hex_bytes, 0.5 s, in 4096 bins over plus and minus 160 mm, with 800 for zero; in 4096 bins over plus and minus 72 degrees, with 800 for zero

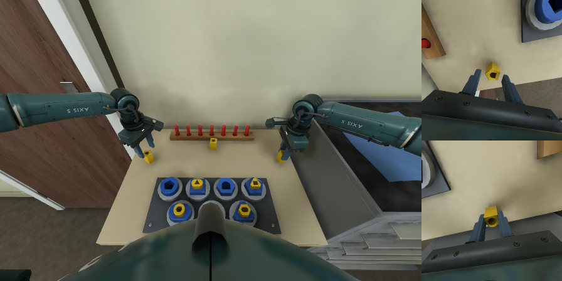R 277 464 381, 0 100 0, 3 0 100, 26. L -243 450 389, 0 100 0, -42 0 -91, 47. Base. Head 0 46. Camera 515, 0 72 70, 100 0 0

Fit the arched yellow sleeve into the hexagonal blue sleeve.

C2158459180380544AFDE800800800800800800932800800800800800
